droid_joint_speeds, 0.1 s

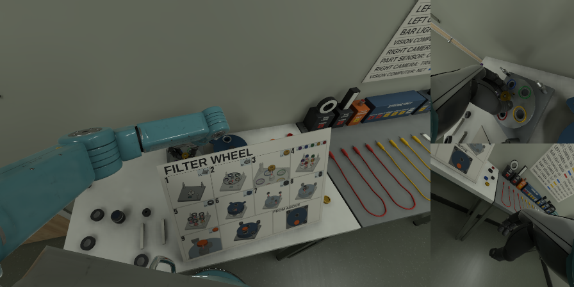R joints -52 10 56 128 70 -60 -38, 142 -466 86, 0 0 -100, 100 0 0, 44, tips 15 17 124, 24 76 126, 7 77 125. L joints 60 15 -77 72 36 -113 143, 486 186 51, 0 1 -100, 2 -100 -1, 24, tips 16 -27 124, 24 -66 126, 6 -66 126. Torso joints 368. Base. Head 10 52. Camera 122 13 617, 60 11 -79, 18 -98 0

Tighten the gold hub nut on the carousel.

[0.00, 0.00, 0.00, 0.00, 0.00, 0.00, 0.00, 0.54, 0.000, 0.000, 0.000, 0.000, 0.000, 0.000, 0.000, 0.000, 0.000, 0.01, 0.26, -0.23, 0.52, -0.17, 0.21, -0.47, 0.83, 0.000, 0.000, 0.000, 0.000, 0.024, 0.001, 0.000, 0.023, 0.001, 0.000, 0.000, 0.000, 0.00, 0.00, 0.00]
